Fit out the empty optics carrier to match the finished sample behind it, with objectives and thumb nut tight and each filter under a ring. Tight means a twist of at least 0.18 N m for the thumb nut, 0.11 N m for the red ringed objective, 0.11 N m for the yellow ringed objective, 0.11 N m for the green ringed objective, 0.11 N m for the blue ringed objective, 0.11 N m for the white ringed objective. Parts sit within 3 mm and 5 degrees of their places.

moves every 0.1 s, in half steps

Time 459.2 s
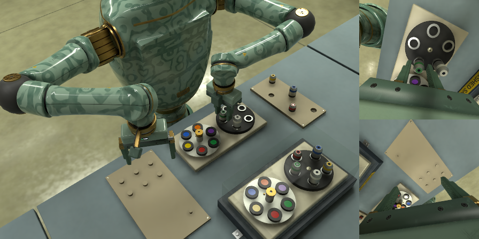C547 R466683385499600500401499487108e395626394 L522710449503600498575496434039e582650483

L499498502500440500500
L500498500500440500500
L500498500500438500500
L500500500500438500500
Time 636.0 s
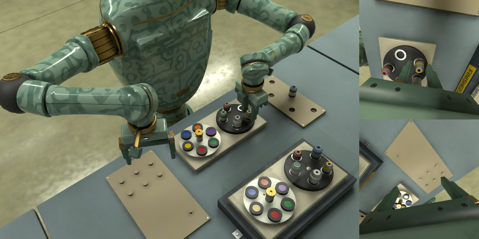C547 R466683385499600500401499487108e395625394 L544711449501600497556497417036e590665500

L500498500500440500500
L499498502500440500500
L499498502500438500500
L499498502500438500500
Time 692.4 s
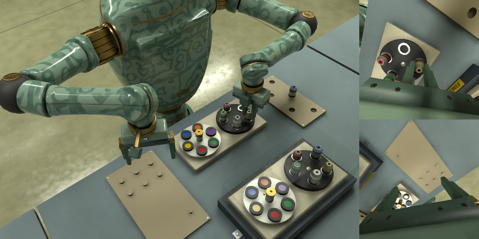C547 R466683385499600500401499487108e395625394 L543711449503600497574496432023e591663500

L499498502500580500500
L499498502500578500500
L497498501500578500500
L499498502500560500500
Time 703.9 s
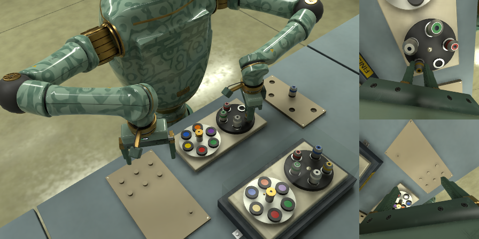C547 R466683385499600500401499487108e395625394 L540711446501600504491496600023e592648498

L500498500500520500500
L500498500500528500500
L500498500500530500500
L500498500500530500500
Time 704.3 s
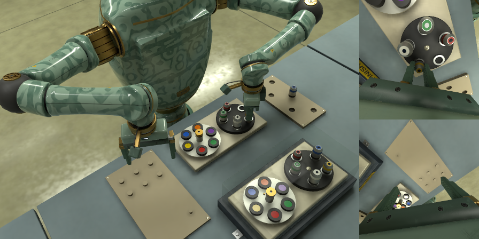C547 R466683385499600500401499487108e395625394 L540711446502600504512496599023e592650498

L500498500500530500500
L500498500500530500500
L500498500500530500500
L500498500500532500500
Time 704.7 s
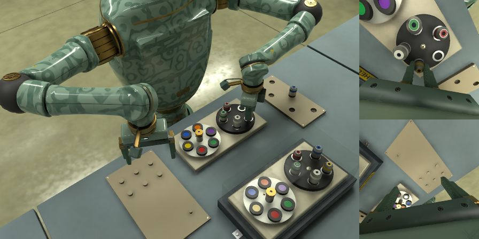C547 R466683385499600500401499487108e395625394 L540711447503600504534496594023e592651498

L500498500500532500500
L499498502500530500500
L499498502500530500500
L499498502500530500500
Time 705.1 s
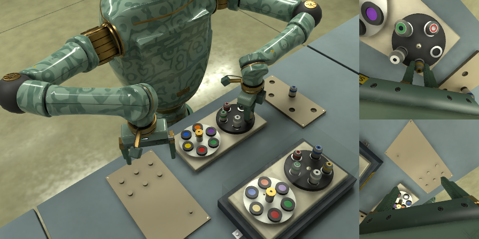C547 R466683385499600500401499487108e395625394 L540711448503600503555496583023e592653499

L499498502500530500500
L499498502500530500500
L499498502500530500500
L499498502500530500500
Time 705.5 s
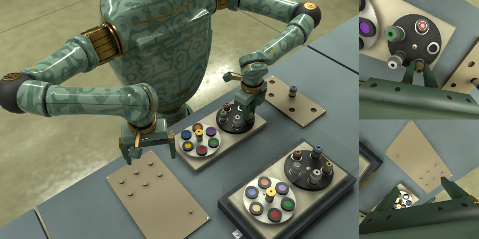C547 R466683385499600500401499487108e395625394 L540711448504600502573496569023e592654499

L499498502500530500500
L499498502500524500500
hold
hold
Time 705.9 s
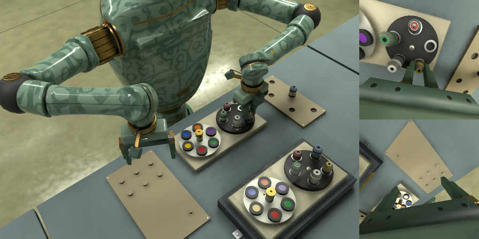C547 R466683385499600500401499487108e395625394 L540711449504600501581496558023e592655499

hold
L499498502500518500500
L499498502500546500500
L499498502500566500500
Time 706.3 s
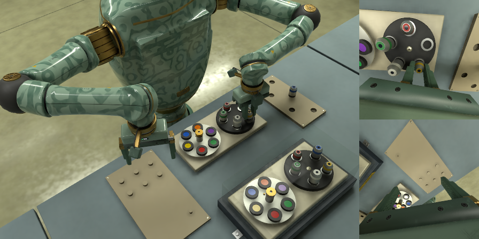C547 R466683385499600500401499487108e395625394 L541711449504600500592496538023e592656499

L500498500500574500500
L500498500500574500500
L500498500500572500500
L500498500500574500500
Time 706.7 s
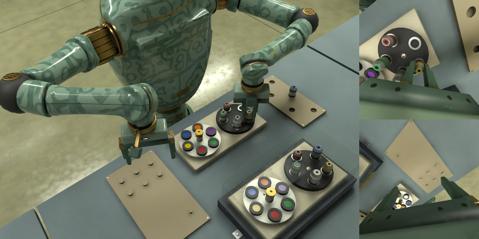C547 R466683385499600500401499487108e395625394 L542711449504600498599496483023e591660500

L500498500500574500500
L500498500500574500500
L500498500500574500500
L499498502500572500500
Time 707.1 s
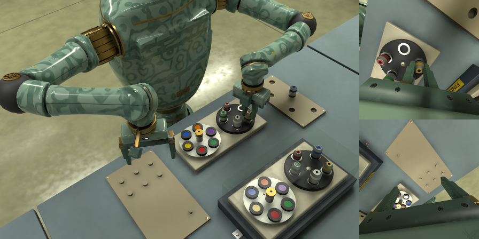C547 R466683385499600500401499487108e395625394 L544711449502600496574496433023e591664501

L499498502500572500500
L499498502502574501500
L499498502500574500500
L497498501500574500500
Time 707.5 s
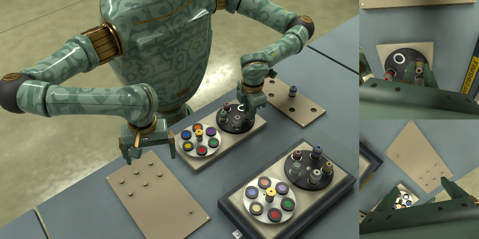C547 R466683385499600500401499487108e395625394 L545711448500600496528496404023e590667501

L499498502500558500500
L499498502500528500500
hold
hold
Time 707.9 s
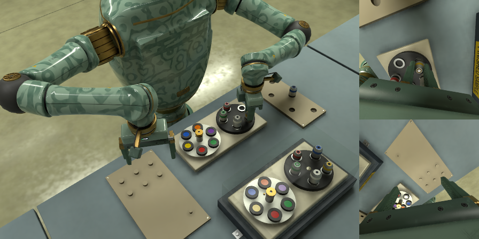C547 R466683385499600500401499487108e395625394 L545711448499600496509496401022e588672502

L499498502500500500514
hold
hold
hold
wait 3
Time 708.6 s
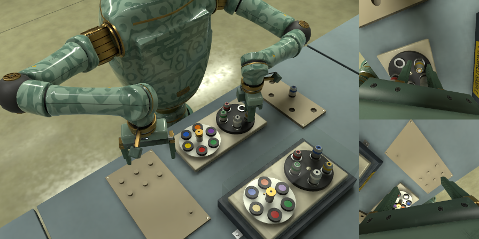C547 R466683385499600500401499487108e395625394 L545711448499600496509496401036e588672502

hold
hold
L500500500
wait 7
L500498500500486500500
L500498500500462500500
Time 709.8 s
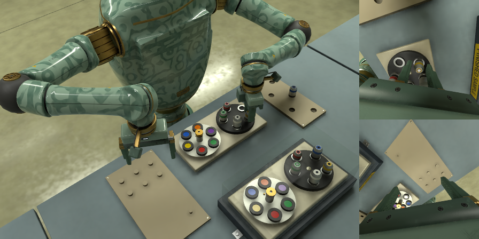C547 R466683385499600500401499487108e395625394 L545711448499600496517496402036e588672501

L499500502500444500500
L499500502500438500500
L500498500500440500500
L500498500500440500500
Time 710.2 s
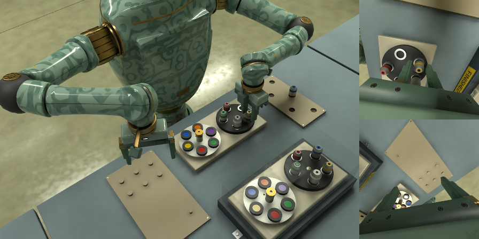C547 R466683385499600500401499487108e395625394 L544711449501600496559496419036e589668501

L499500502500438500500
L499500502500438500500
L500498500500440500500
L502498501500440500500
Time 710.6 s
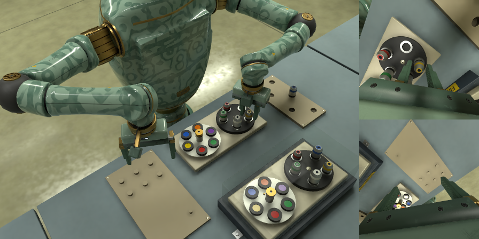C547 R466683385499600500401499487108e395625394 L543711449503600497589496455036e590665501

L502498501498440499500
L499500502500440500500
L499498502500438500500
L499498502500438500500
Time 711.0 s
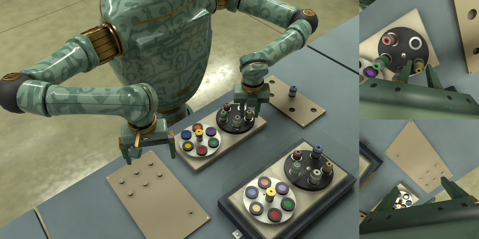C547 R466683385499600500401499487108e395625394 L542711449504600499600496500036e591661500

L500498500500440500500
L500500500500440500500
L500500500500440500500
L499500502500438500500
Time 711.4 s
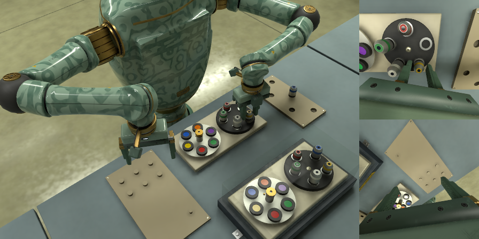C547 R466683385499600500401499487108e395625394 L541711449504600501590496544036e592657500

L499498502500438500500
L499498502500440500500
L500498500500440500500
L500500500500438500500
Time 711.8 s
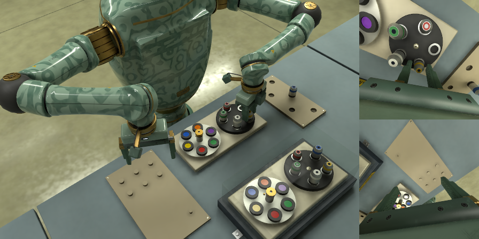C547 R466683385499600500401499487108e395625394 L540711448503600503560496580036e592654499

L500498500500440500500
L499498502500440500500
L499498502500440500500
L500500500500438500500
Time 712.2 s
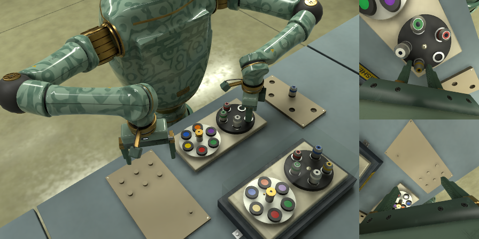C547 R466683385499600500401499487108e395625394 L540711447502600504518496598036e592650499

L500500500500438500500
L500498500500454500500
L497498501500478500500
hold
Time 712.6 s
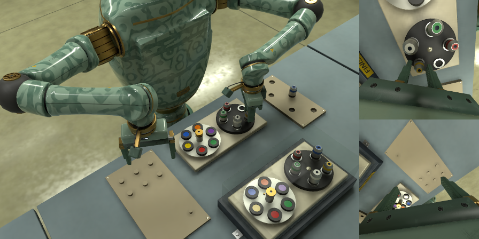C547 R466683385499600500401499487108e395625394 L540711446501600504490496599036e592648498

hold
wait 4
L501500503500500500493
hold
L500500500500500500493
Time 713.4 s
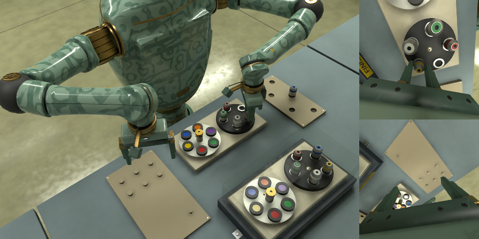C547 R466683385499600500401499487108e395625394 L540711446501600504491496599029e592648498

L500498500
L500498500500500500493
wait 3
L500498500500500500493
L499498502500500500504
hold
hold
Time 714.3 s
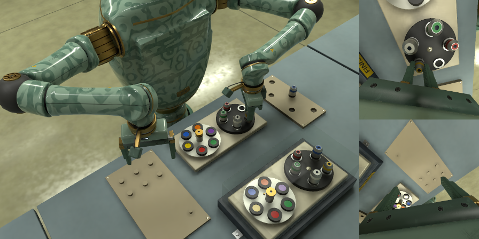C547 R466683385499600500401499487108e395625394 L540711446501600504491496599022e592648498

hold
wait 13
L500498500500518500500
L500498500500550500500
L500498500500572500500
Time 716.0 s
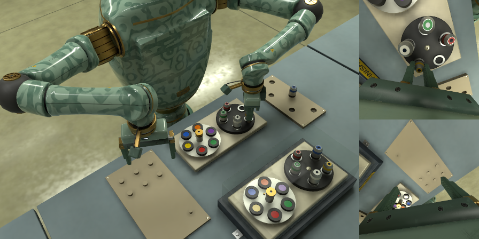C547 R466683385499600500401499487108e395625394 L540711446502600504515496599023e592649498

L500500500500490500500
L500500500500458500504
hold
hold
L499500502500498500504
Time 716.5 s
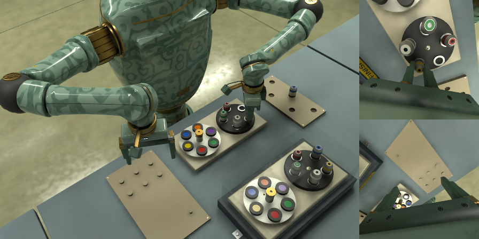C547 R466683385499600500401499487108e395625394 L540711446501600504504496600022e592649498

L500500500500500500514
hold
hold
L499498502
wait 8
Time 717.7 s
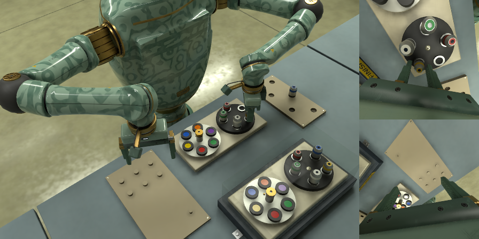C547 R466683385499600500401499487108e395625394 L540711446501600504504496600036e592649498

L499500502500498500500
hold
L500498500500498500500
L500498500
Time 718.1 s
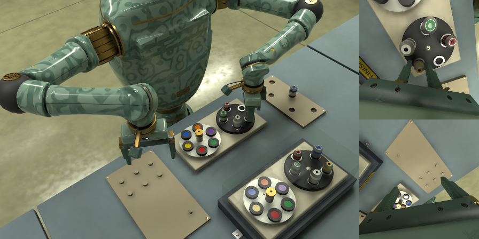C547 R466683385499600500401499487108e395625394 L540711446501600504503496600036e592649498

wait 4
L499500502
hold
hold
L500498500500500500493
hold
L500500500500500500493
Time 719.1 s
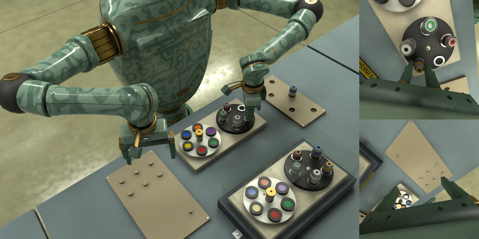C547 R466683385499600500401499487108e395625394 L540711446501600504503496600029e592649498

L499500502
L499500502500500500493
hold
hold
hold
hold
hold
hold
hold
L500498500
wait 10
L500498500500504500500
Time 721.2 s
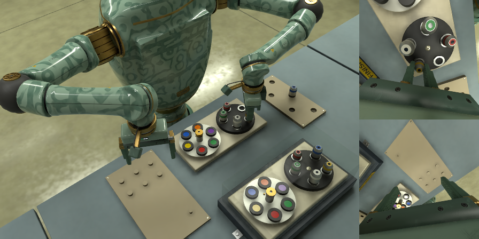C547 R466683385499600500401499487108e395625394 L540711446501600504503496600022e592649498

L500498500500512500500
L500498500500520500500
L500500500500498500500
hold
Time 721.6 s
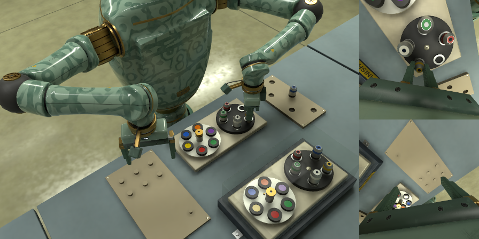C547 R466683385499600500401499487108e395625394 L540711446501600504508496600022e592649498

hold
hold
hold
L500500500500498500514
hold
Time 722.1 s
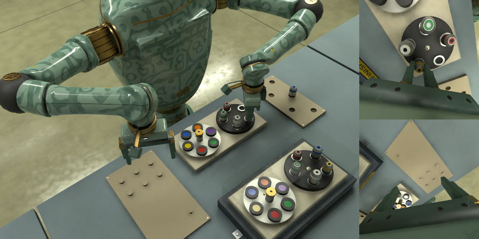C547 R466683385499600500401499487108e395625394 L540711446501600504506496600036e592649498

hold
L499498502
hold
hold
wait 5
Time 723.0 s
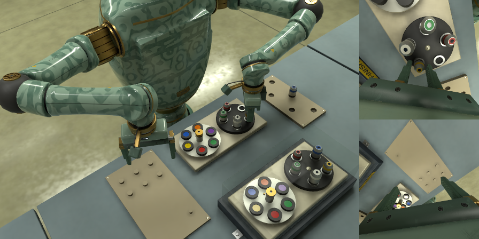C547 R466683385499600500401499487108e395625394 L540711446501600504505496600036e592649498

L499488502
L499472502
L499454502
L505440503
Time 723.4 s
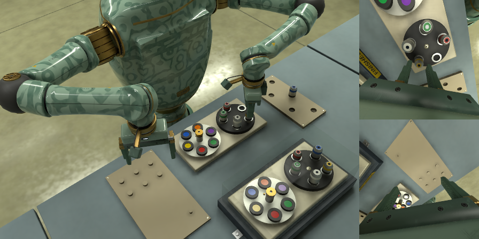C547 R466683385499600500401499487108e395625394 L540704446501600504505496600036e592645498

L525444516500498500500
L548456533500496500500
L567478547500494500500
L575498554500492500504
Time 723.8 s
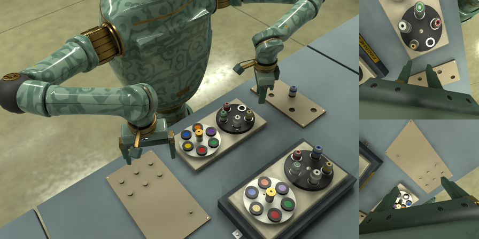C547 R466683385499600500401499487108e395625394 L551697454501600503501496600037e597639509

L577508558500492500500
L577508558501492498500
L578508556501492498500
L577508554503492499500
